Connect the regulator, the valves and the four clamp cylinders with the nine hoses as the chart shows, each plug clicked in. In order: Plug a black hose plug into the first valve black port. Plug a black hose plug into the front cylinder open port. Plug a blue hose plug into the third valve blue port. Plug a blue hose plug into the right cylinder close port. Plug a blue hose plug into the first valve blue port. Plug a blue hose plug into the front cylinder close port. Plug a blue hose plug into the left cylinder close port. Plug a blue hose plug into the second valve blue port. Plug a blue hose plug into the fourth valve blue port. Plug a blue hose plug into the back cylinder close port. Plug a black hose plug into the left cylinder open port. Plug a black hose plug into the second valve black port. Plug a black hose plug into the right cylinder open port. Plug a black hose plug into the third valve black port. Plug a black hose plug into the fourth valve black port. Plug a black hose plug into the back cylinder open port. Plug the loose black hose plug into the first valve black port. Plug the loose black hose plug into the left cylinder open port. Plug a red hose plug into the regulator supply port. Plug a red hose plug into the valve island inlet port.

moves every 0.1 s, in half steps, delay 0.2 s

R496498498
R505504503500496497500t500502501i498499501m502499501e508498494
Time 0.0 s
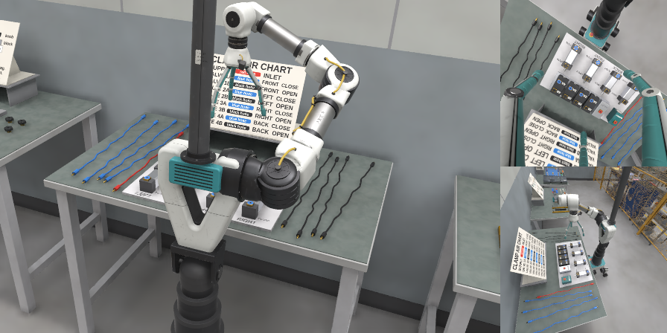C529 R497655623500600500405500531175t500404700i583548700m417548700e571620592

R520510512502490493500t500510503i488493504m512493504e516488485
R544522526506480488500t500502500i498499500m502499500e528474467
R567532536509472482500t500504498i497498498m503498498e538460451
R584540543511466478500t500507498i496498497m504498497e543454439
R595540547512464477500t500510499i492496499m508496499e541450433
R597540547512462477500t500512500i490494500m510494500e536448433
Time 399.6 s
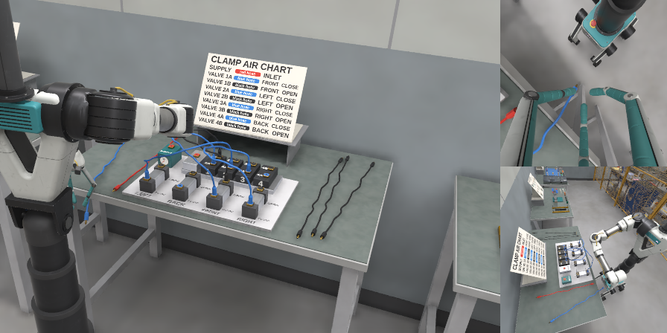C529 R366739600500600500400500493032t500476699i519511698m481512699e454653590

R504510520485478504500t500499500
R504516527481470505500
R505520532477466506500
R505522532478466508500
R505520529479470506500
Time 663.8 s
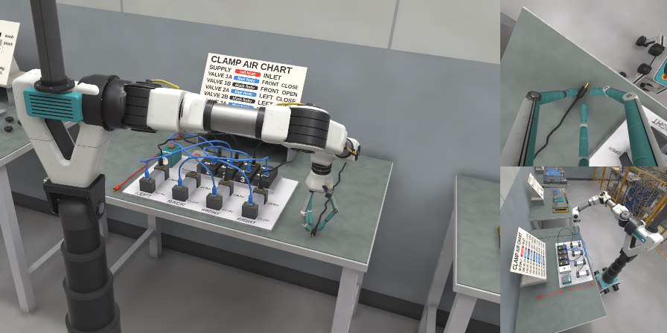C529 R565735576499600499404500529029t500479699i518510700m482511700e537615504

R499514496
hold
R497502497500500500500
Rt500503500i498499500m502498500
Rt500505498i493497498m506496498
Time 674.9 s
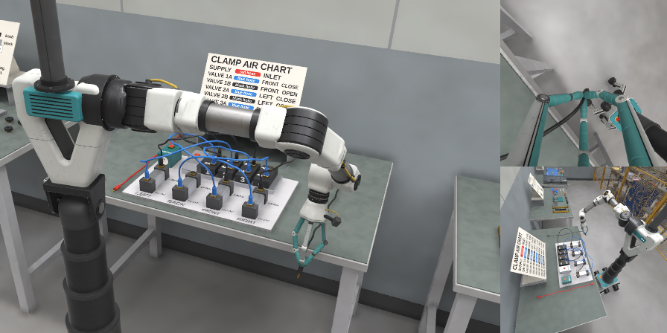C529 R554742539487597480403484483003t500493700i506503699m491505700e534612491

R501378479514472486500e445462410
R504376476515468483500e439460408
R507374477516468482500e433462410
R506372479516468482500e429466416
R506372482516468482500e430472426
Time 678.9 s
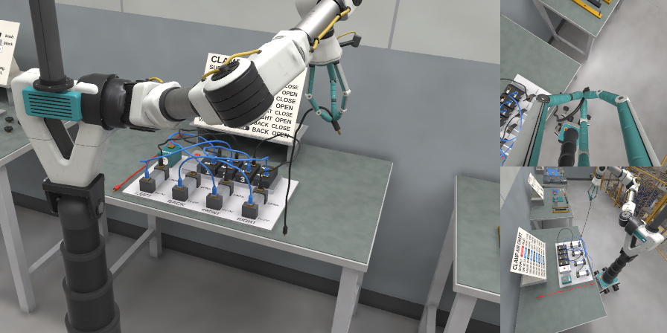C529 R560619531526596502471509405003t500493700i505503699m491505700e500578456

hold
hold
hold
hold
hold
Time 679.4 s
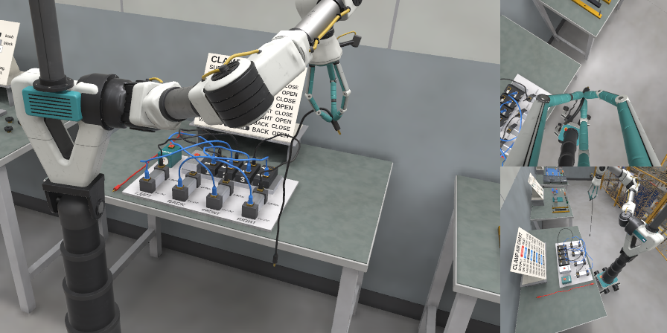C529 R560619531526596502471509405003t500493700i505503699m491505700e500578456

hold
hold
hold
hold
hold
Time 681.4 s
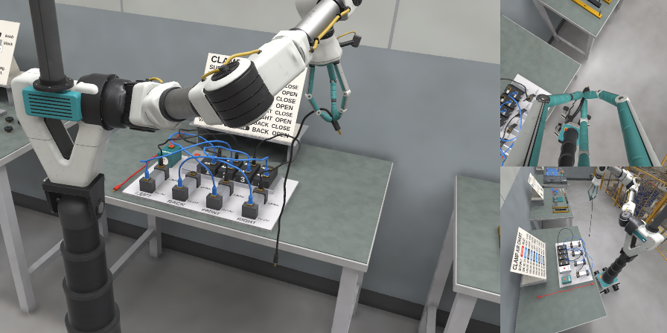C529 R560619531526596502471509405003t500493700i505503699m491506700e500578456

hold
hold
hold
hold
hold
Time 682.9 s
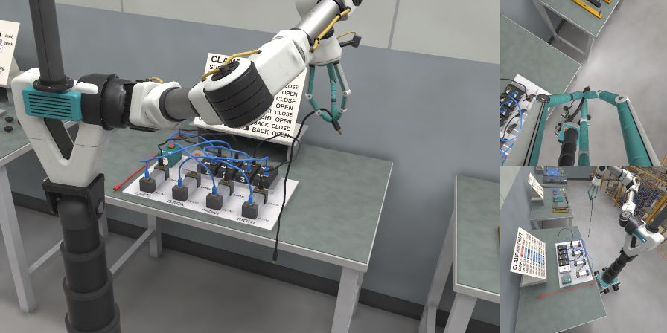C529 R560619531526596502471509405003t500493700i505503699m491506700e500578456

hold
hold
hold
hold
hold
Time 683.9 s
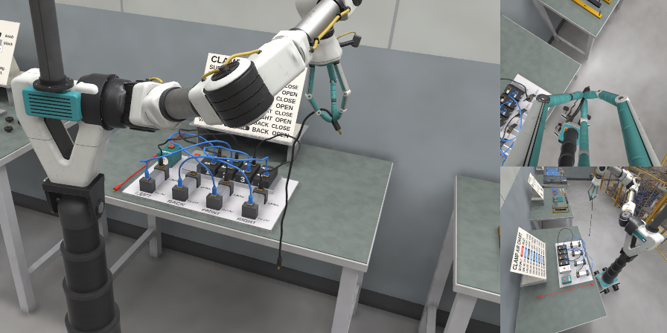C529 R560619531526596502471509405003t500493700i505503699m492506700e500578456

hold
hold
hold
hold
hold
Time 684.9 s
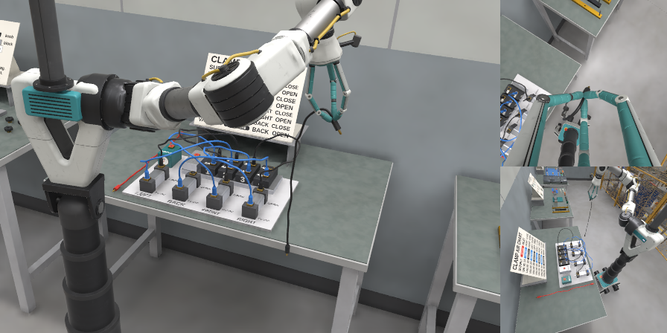C529 R560619531526596502471509405002t500493700i505503699m492506700e500578456

hold
hold
hold
hold
hold
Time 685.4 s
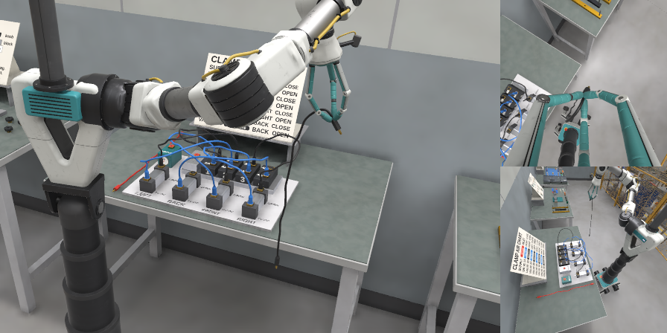C529 R560619531526596502471509405002t500493700i505503699m492506700e500578456

hold
hold
hold
hold
hold
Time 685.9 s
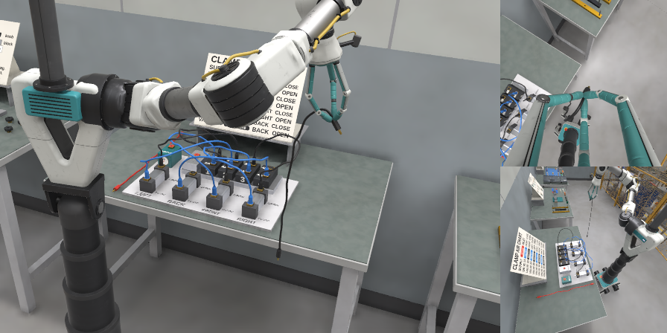C529 R560619531526596502471509405002t500493700i505502698m492506700e500578456

hold
hold
hold
hold
hold
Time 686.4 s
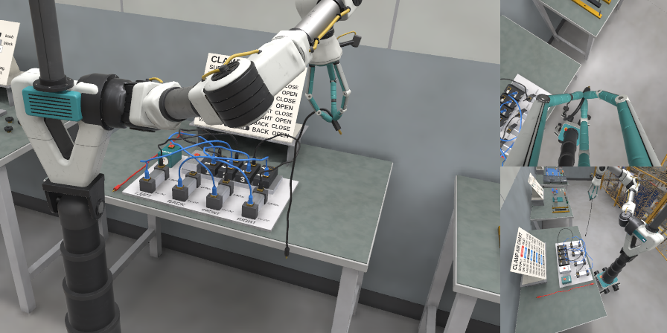C529 R560619531526596502471509405002t500493700i505502698m492506700e500578456

hold
hold
hold
hold
hold
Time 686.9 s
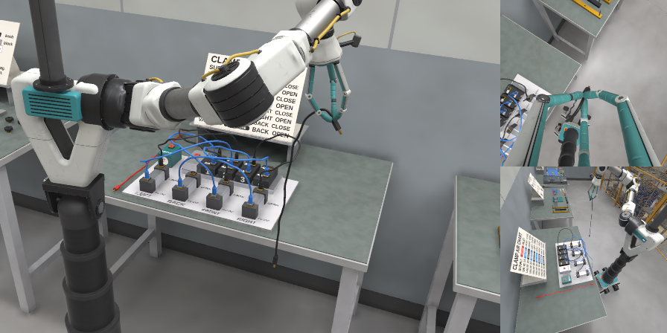C529 R560619531526596502471509405002t500493700i505502698m492506700e500578456

hold
hold
hold
R496506501498492501500
R493516501497484503500
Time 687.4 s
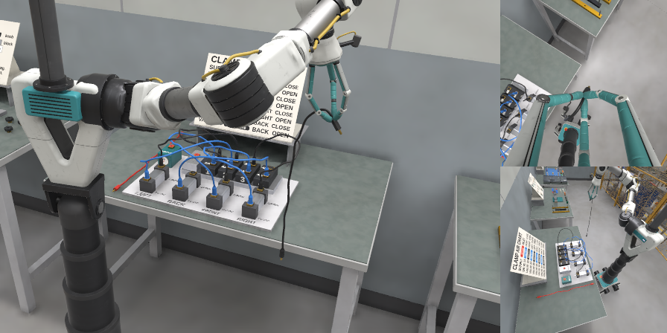C529 R560619531526596502471509405002t500493700i505502698m492506700e500578456

R490532503494472502500
R488544504493462503500
R488554507491456505500
R489556506489454506500
R488558504489452506500
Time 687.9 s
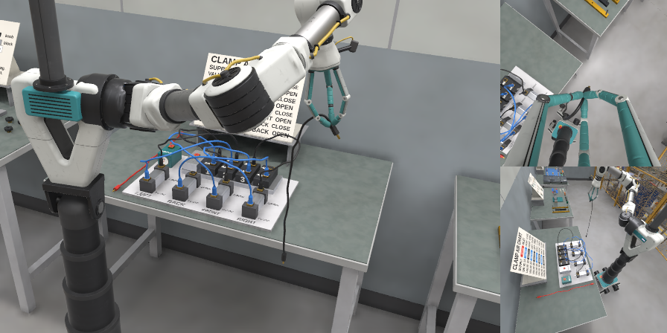C529 R559623531525597502480507402002t500493700i505502698m492506700e500581455

R488556502489452506500
R486556501491452505500
R487556503491452505500
R485556504491454505500
R485556507489454506500e513534500
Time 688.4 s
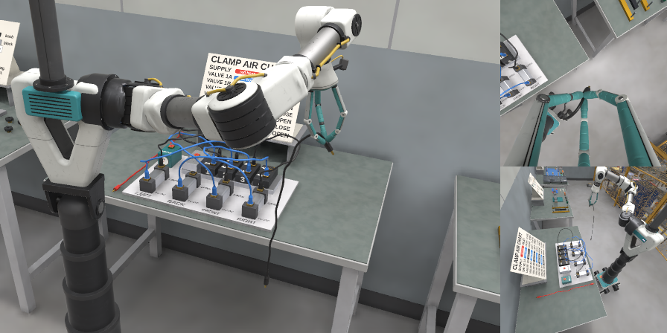C529 R557636532520598503517499401002t500493700i505502698m492506700e502588454

R484556505489454506500
R483556504491452505500
R483556504491452505500
R481554505494452505500
R478554508494452505500
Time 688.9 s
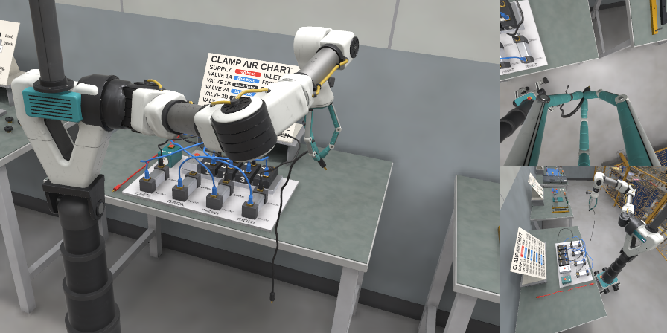C529 R554648532516599502548494413002t500493700i505502698m492506700e503594453

R475554510495452507500
R473552511495452507500
R473550514495452507500
R473550517497452505500e513526503
R474550519497452505500e514528504
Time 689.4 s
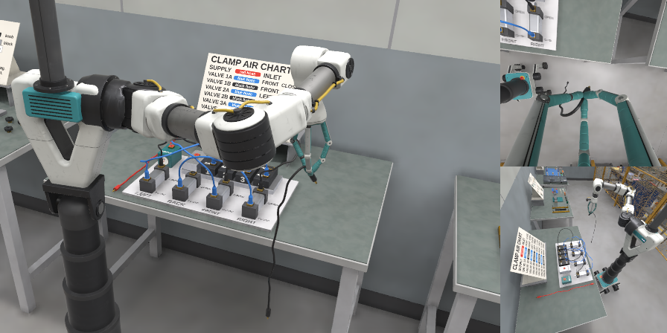C529 R550659533512599502573493432002t500493700i505502698m492506700e503598452

R474550516497452505500
R474548513497454505500
R480534511498468504500
hold
R494504502498494501500
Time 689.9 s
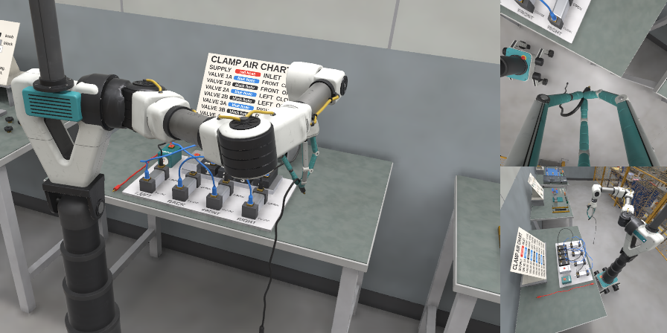C529 R544671537507600503593495464002t500493700i505502698m492506700e505603452

hold
hold
hold
hold
R489512506498486501500
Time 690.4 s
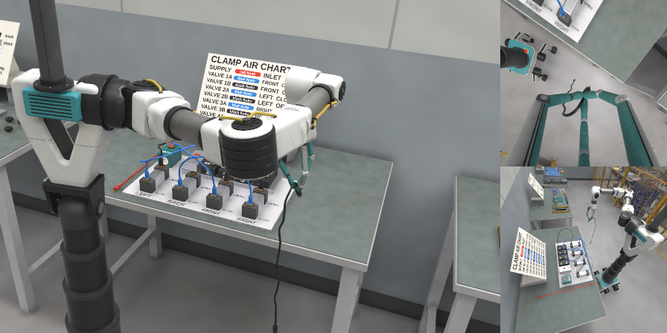C529 R543673537505600502596496472002t500493700i505502698m492506700e506603453

R480530511498470504500
R474544516497456505500
R474550519497454505500e519518513
R479552528497456505500e529520523
R484552541498458504500
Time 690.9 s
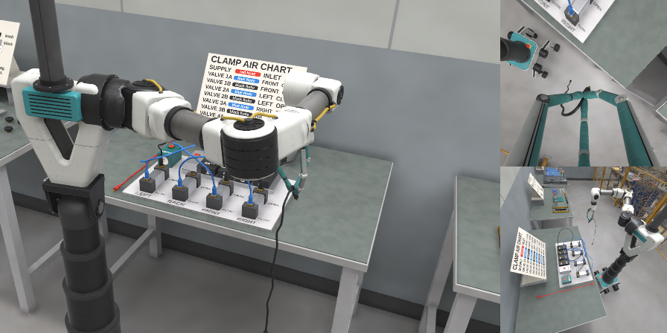C529 R541677538503600502599497484002t500493700i505502698m492506700e507604453

R494550559498462504500
R502548573498468501500
R508546586498472501500
R512546591500474500500e567520582
R515546591500474500500e562522583
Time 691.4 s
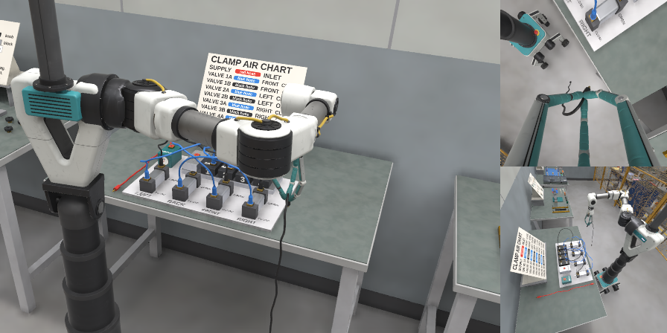C529 R538688547500600501599500513002t500493700i505502698m492506700e515607461

R516544590502474499500e556524586
R518540589502476499500
R522534590502478499500
R529526593502480499500
R539520592500484497500
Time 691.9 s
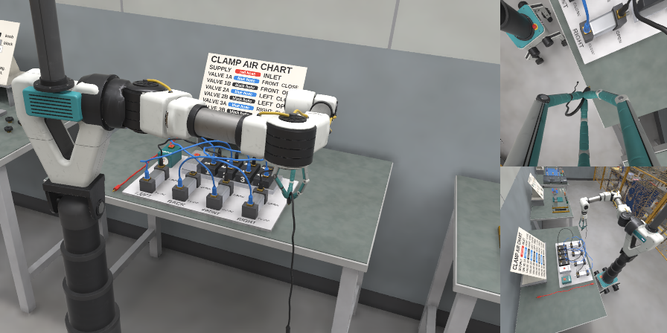C529 R542698565499600500595501531002t500493700i505502698m492506700e527611478

R549508589500486497500
R558502584502488499500
R561498582500490500500
R562500583502490499500
R559502586500490497500
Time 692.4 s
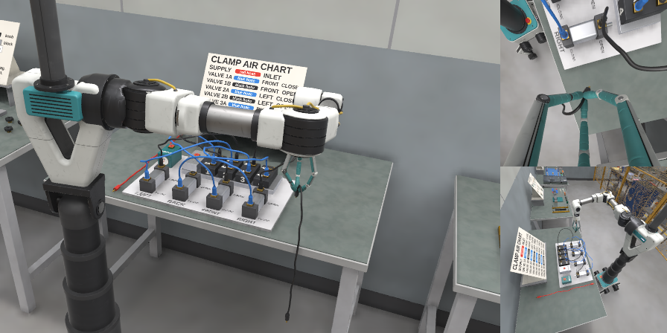C529 R551702584500600500591500542002t500493700i505502698m492506700e536613497

R556504588500490497500
R549504589502490499500
R540504591
R528502595502496499500
R518498599
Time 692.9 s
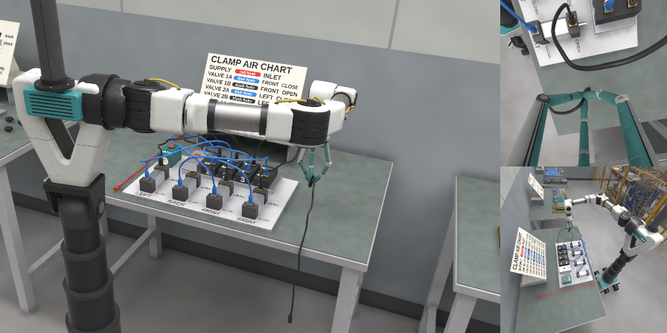C529 R563704602499600500587501549002t500493700i505502698m492506700e539617516

R512496601e494512610
R508496602e488508615
R500496598499500498500
R487496593496498498500
R473496584
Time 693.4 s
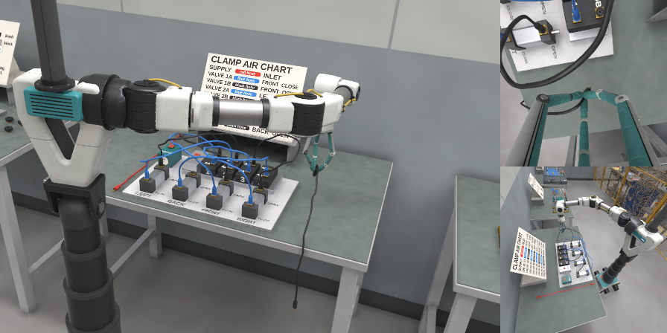C529 R568705620499600500587501550002t500493700i505502698m492506700e539620538

R459496577493500498500
R450496569492500499500
R444498564490500500500
R444498561490498500500
R443498557490498500500
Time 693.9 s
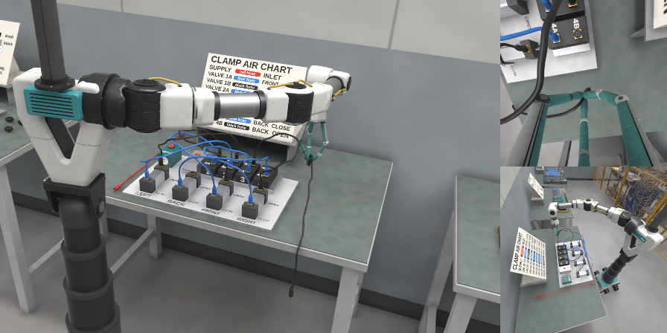C529 R564704640499600496586503550002t500493700i505502698m492506700e534621558

R441498545489500499500
R440498533489500499500
R440500521489500499500
R439500513488498502500
R439502508488498502500
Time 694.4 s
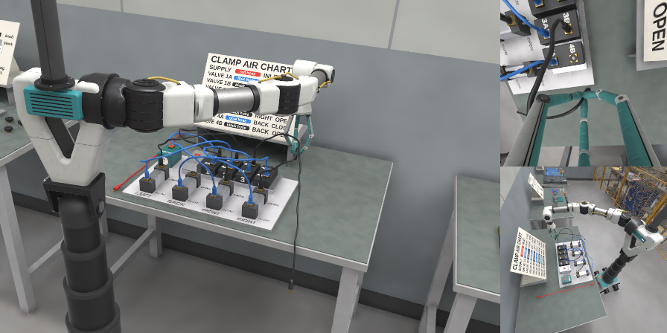C529 R552705651499599489586507550002t500493700i505502698m492506700e527622573

R440502505487500503500
R438502503487500500500
R438500503487500500500
R445498506488498502500
R458498506491500502500
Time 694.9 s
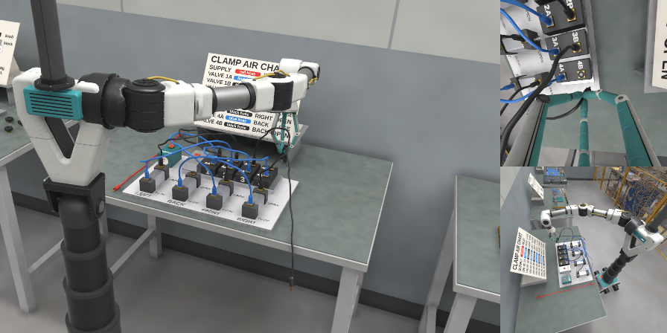C529 R541706652498598480586512550002t500493700i505502698m492506700e523623579

R474498503
hold
R493496498
hold
hold
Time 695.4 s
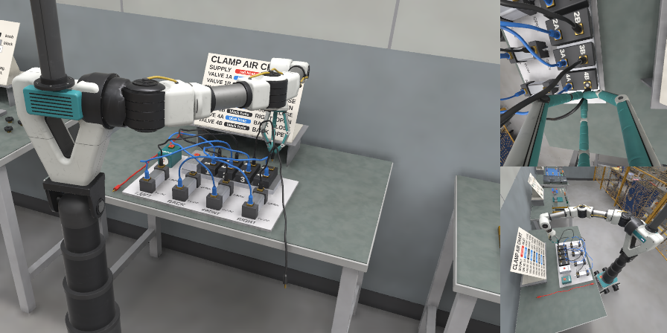C529 R533706653497597475586516549002t500493700i505502698m492506700e520623583

hold
R497496497
R498496494
R497496493
hold
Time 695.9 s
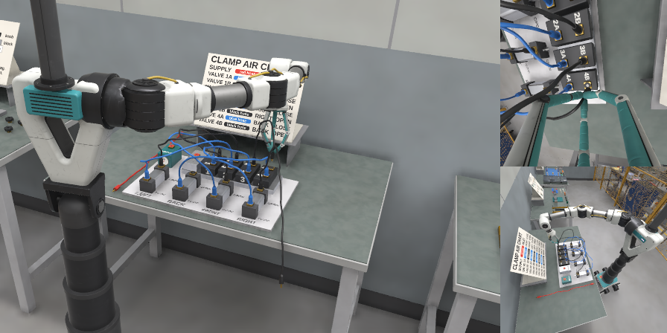C529 R533706653497597475585516549002t500493700i505502698m492506700e520623584

hold
hold
hold
hold
hold
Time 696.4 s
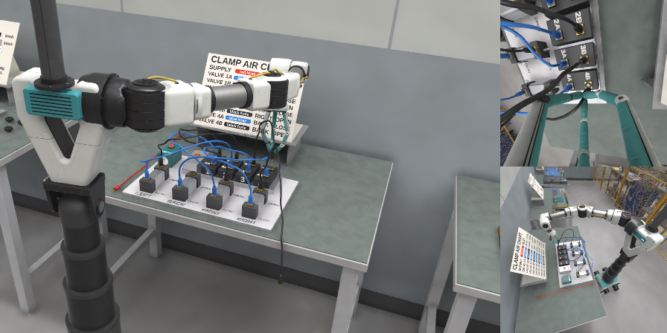C529 R533706653497597475585516550002t500493700i505502698m492506700e520623583

hold
hold
hold
hold
hold
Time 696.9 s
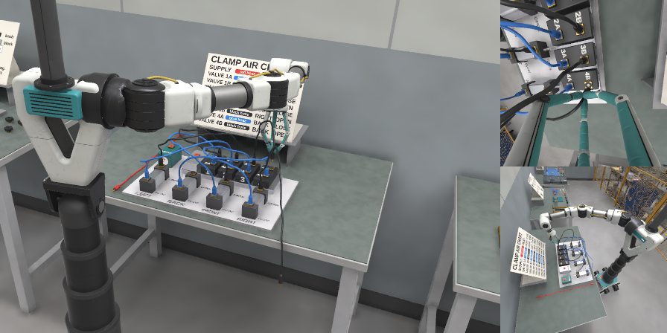C529 R533706653497597475585516550002t500493700i505502698m492506700e520623583

hold
hold
hold
R496502498494500499500
R495508497487500500500
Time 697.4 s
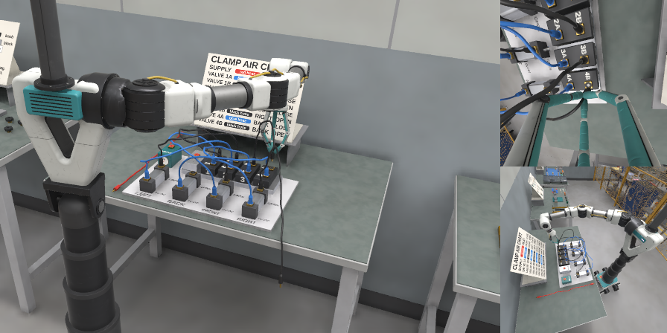C529 R533706653497597475585516550002t500493700i505502698m492506700e520623583

R495512497483498501500
R493514498482498499500
R495512497
R495510494492500499500
R496510495
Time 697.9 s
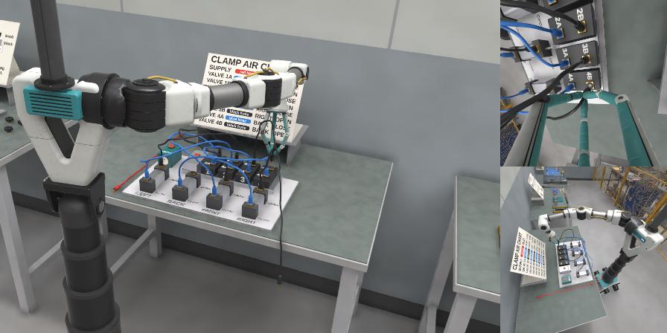C529 R533708652497594467585520549002t500493700i505502698m492506700e515625589

R497508497499500498500
hold
R497500497
R497498497
hold
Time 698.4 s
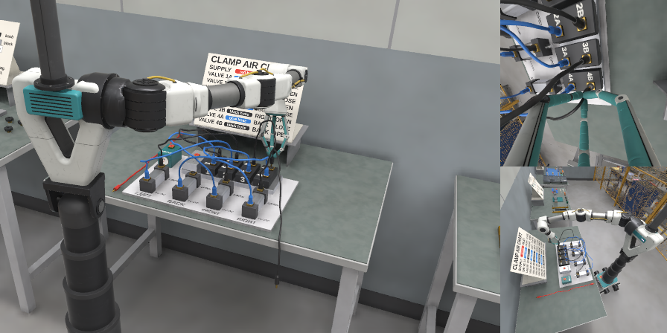C529 R532710652497593464585521548002t500493700i505502698m492506700e512626592

hold
hold
hold
hold
hold
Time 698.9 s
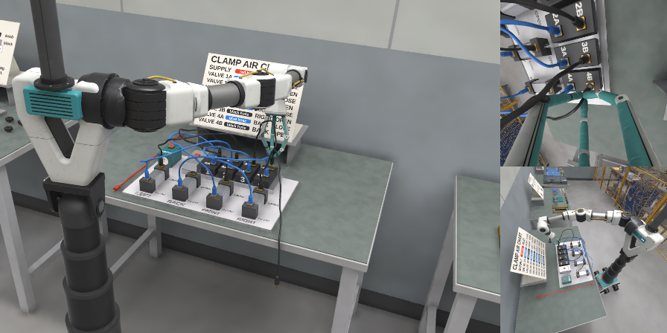C529 R533711652497593464585521548002t500493700i505502698m492506700e512626592

R493498495
R493500495
R493504495
R496506495
R497506497
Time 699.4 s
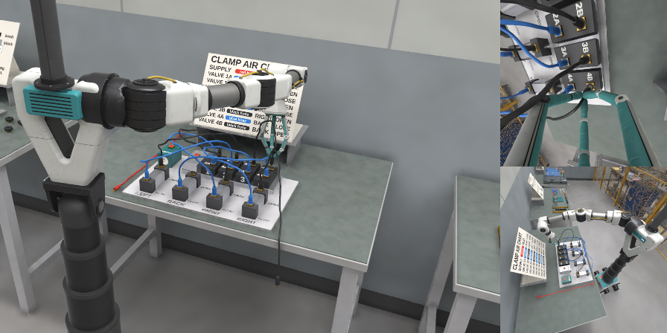C529 R532711652497593464585521548002t500493700i505502698m492506700e513627592

R497506497
R496506498
R495506497
R495506497
hold
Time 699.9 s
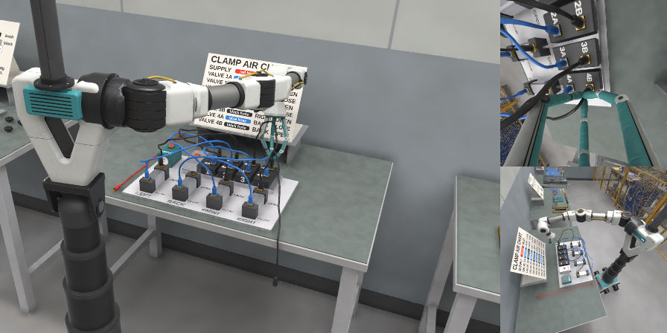C529 R532713652497593464585521548002t500493700i505502698m492506700e512627592

R497504497
hold
hold
hold
hold
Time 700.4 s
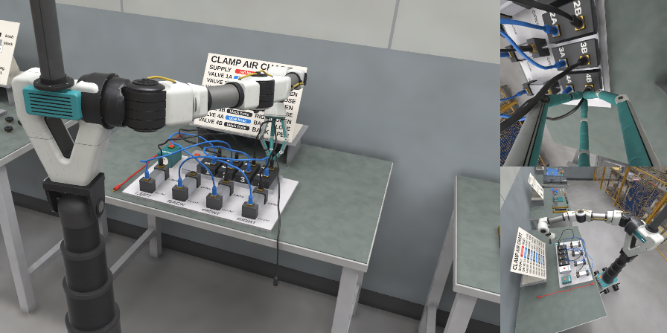C529 R532713652497593464585521548002t500493700i505502698m492506700e512628592

hold
hold
hold
hold
hold
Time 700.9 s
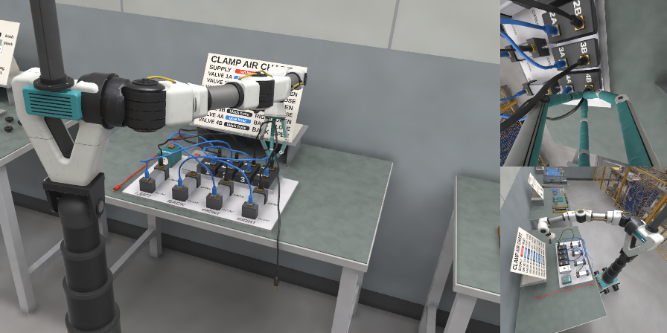C529 R532713652497593464585521548002t500493700i505502698m492506700e512628592

hold
R495500494510500500500
R495500491520500499500
R497498487529500497500
R497498487532500498500
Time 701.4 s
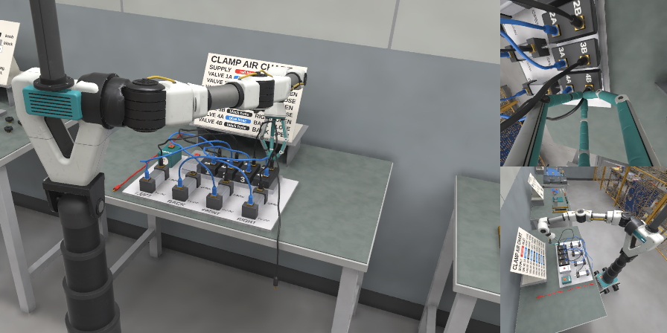C529 R532713652497593464585521548002t500493700i505502698m492506700e512628592

R496498488533500499500
R496500488533500499500
R496500488533500499500
R497502490532500498500
R497502493523502500500
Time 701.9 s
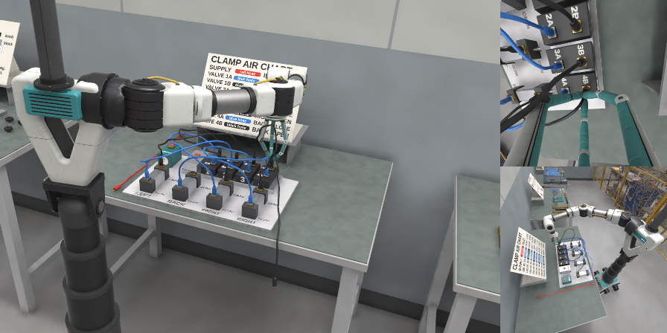C529 R532713652499599485585508551002t500493700i505502698m492506700e526626574

R496502495
hold
hold
hold
hold
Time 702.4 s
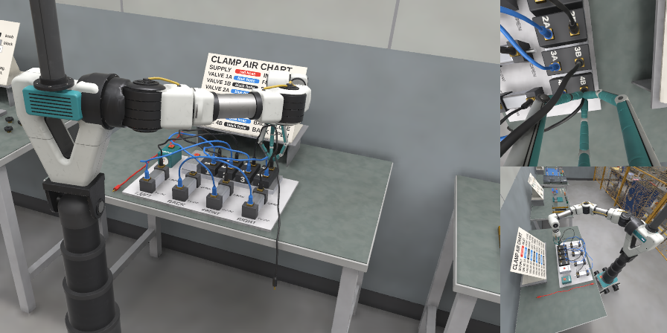C529 R532713652500600499586501551002t500493700i505502698m492506700e531626564

hold
hold
hold
hold
hold
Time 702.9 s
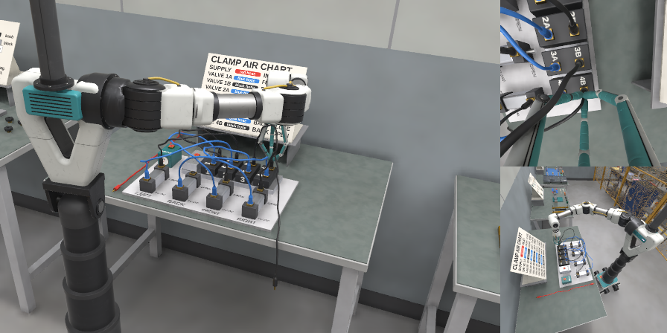C529 R532713652499600500586501551002t500493700i505502698m492506700e531626564

hold
R497502500
R498506501
R500510500
R499514498
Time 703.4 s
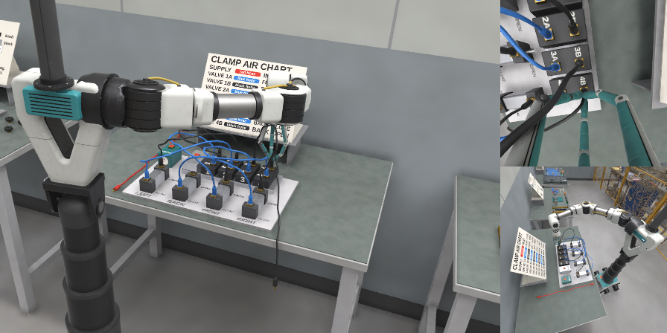C529 R532713652499600500586501551002t500493700i505502698m492506700e531626564

R497516497
hold
hold
hold
hold
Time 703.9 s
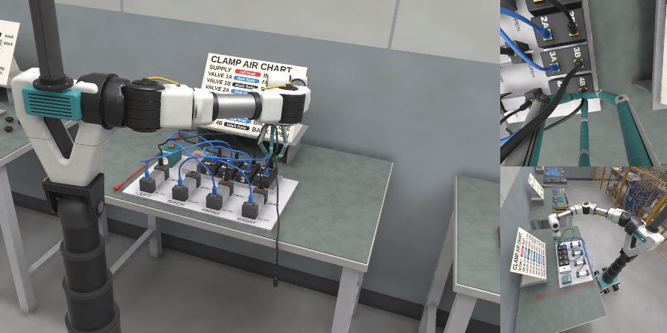C529 R532714652499600500586501551002t500493700i505502698m492507700e531626564

hold
hold
R499508498
R499510496
R499514496
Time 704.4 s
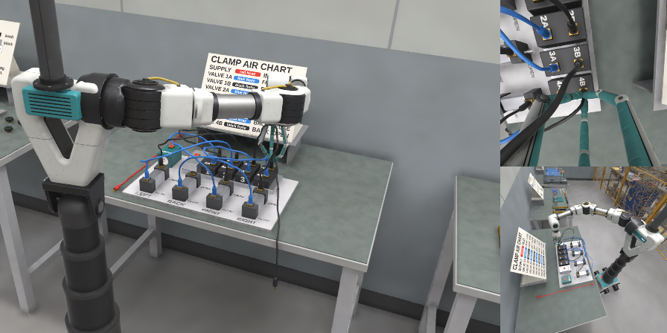C529 R532715652499600500586501551002t500493700i505502698m492507700e531626564

R499516496
R497516497
R497518497
hold
hold
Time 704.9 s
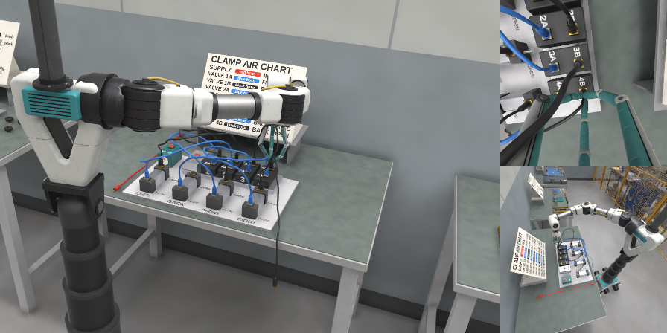C529 R532715652499600500586500551002t500493700i505502698m492507700e531627564

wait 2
R499512496
R499508498
R499504498
R497498497
R497494497
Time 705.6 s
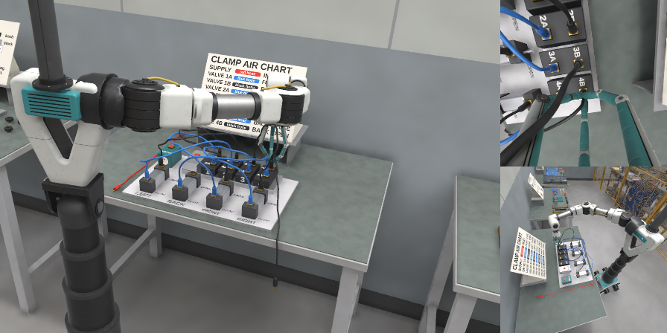C529 R532715652499600500586501551002t500493700i504502698m492507700e531627564

R497490497
R497488497
R497490497
hold
hold
